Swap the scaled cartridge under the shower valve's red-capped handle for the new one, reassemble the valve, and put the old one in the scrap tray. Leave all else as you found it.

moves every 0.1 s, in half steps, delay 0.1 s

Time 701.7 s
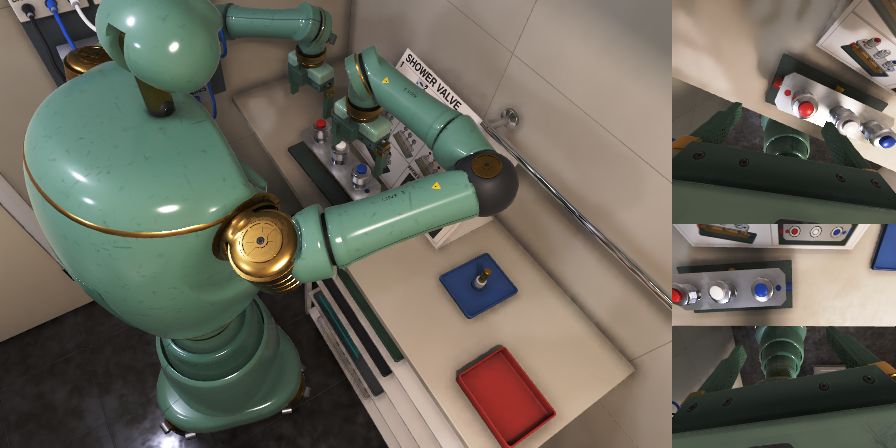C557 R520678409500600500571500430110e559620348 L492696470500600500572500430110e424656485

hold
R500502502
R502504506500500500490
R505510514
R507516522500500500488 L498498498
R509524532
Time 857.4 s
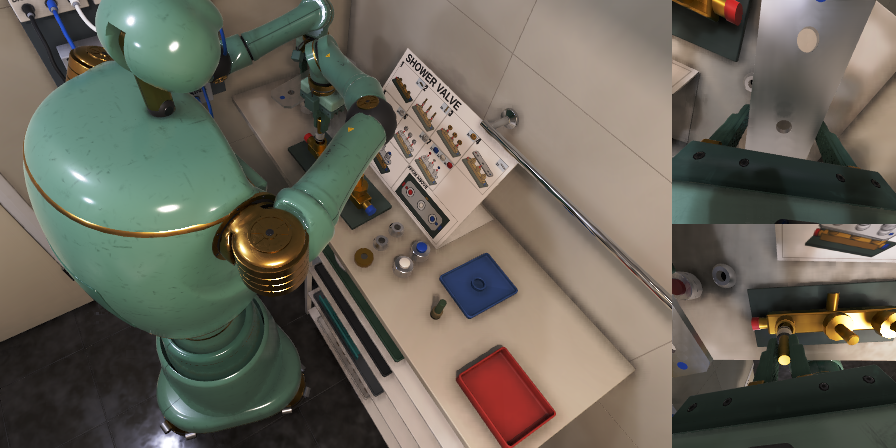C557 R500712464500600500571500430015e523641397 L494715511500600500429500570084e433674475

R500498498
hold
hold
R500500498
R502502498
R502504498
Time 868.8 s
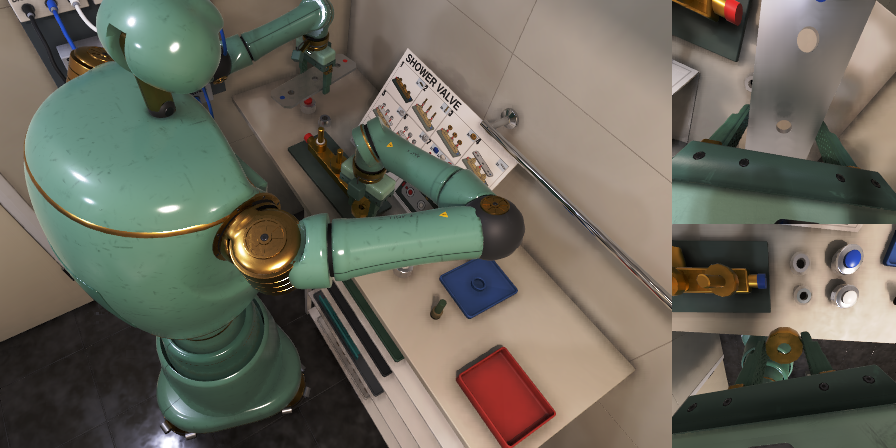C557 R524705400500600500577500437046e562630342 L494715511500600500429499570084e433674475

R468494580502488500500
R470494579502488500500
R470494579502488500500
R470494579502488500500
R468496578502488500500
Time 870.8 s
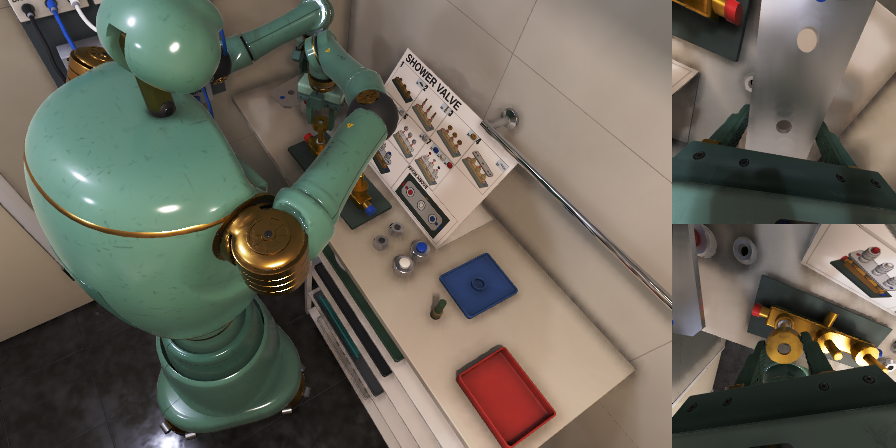C557 R500709463500600500594500465046e523637397 L494715511500600500429500570084e433674475

hold
hold
R500498500
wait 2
R500500498
R500504500
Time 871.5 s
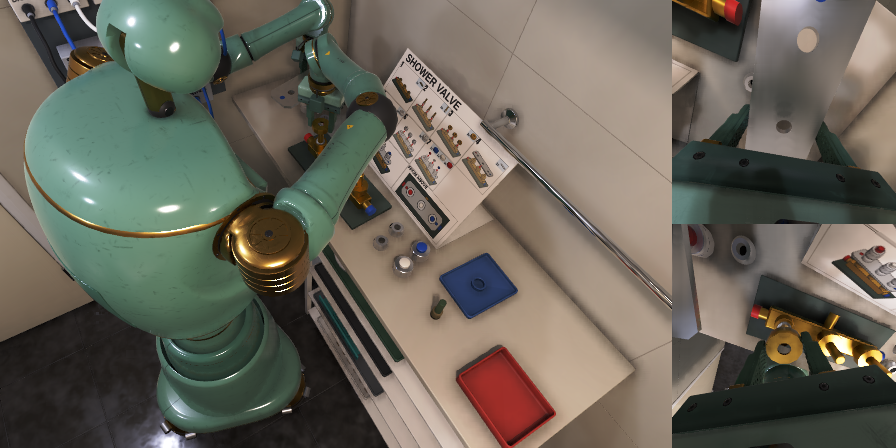C557 R500710463500600500594500465046e523638397 L494715511500600500429500570084e433674475

R500506500
R500508500
R500508500
R500508500
R500506498
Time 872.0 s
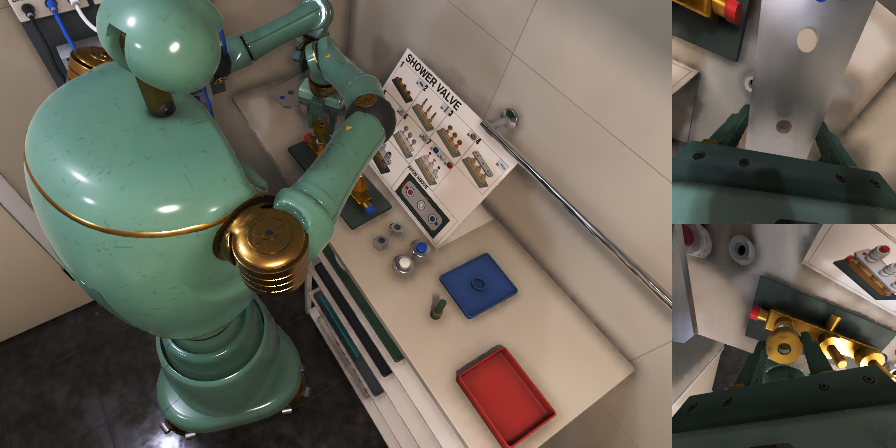C557 R500713464500600500594500465046e522640397 L494715511500600500429500570084e433674475

R500506498
R500508498
R498508500
R498506500
R500506498
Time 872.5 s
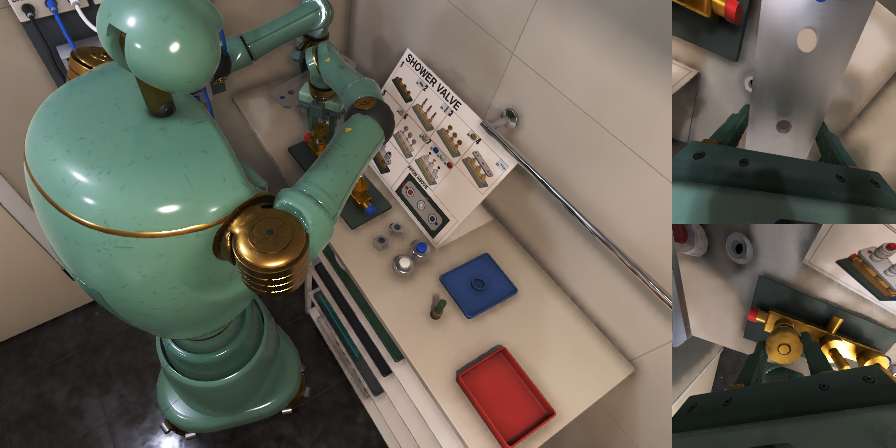C557 R500715464500600500594500465046e522642397 L494715511500600500429500570084e433674475

R500506498
R500508500
R500512500
R498516500
R498516498
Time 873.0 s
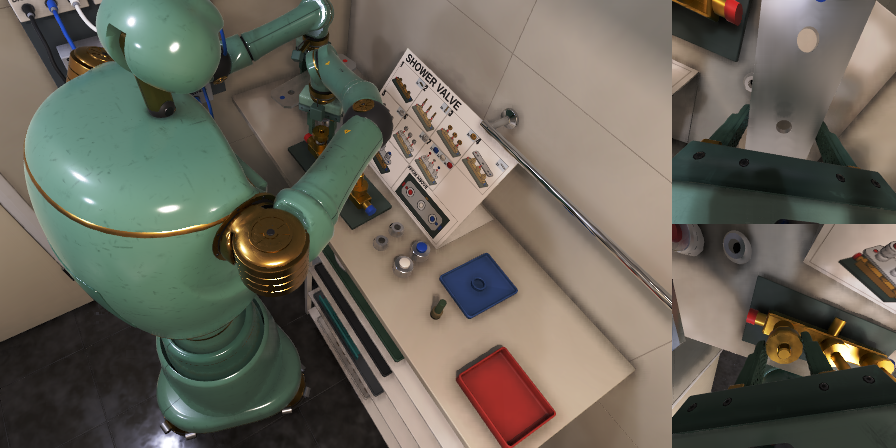C557 R500718464500600500594500465046e521643397 L494715511500600500429500570084e433674475

R500514498
R500512498
R500512498
R500508498
R500504500
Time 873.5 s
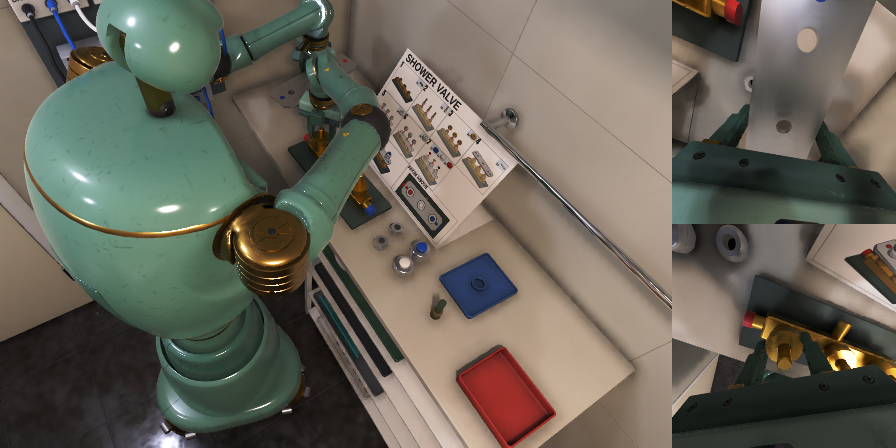C557 R500722464500600500594500465046e521646398 L494715511500600500429500570084e433674475

R500502500
hold
hold
R500502498
R498502496
